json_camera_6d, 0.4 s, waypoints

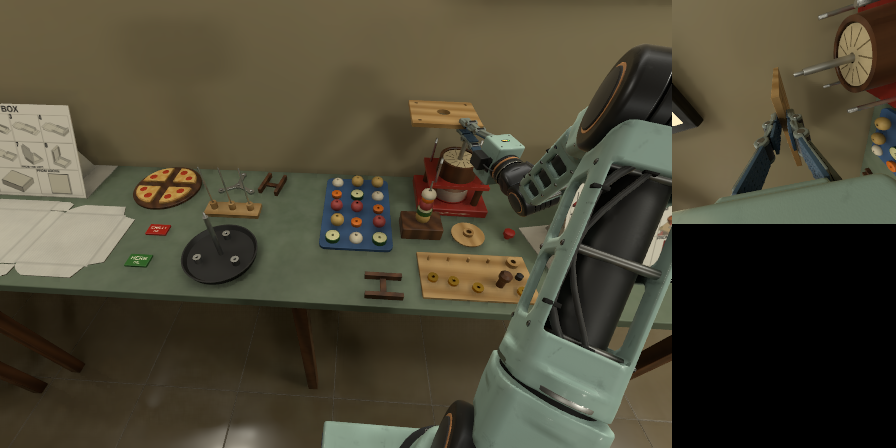R 336 -250 792, -17 -70 70, -1 71 70, 11. Base. Head 4 46. Camera 706, 0 -69 -72
{"arm": {"position": [0.336, -0.250, 0.792], "rotation": [0.985, -0.114, 0.126, -0.008, 0.709, 0.705], "gripper": 0.011}, "base": [0.000, 0.000, 0.000], "head": [0.071, 0.804]}

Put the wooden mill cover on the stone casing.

{"arm": {"position": [0.420, -0.236, 0.796], "rotation": [0.982, -0.128, 0.137, -0.013, 0.684, 0.729], "gripper": 0.000}, "base": [0.000, 0.000, 0.000], "head": [0.071, 0.804]}
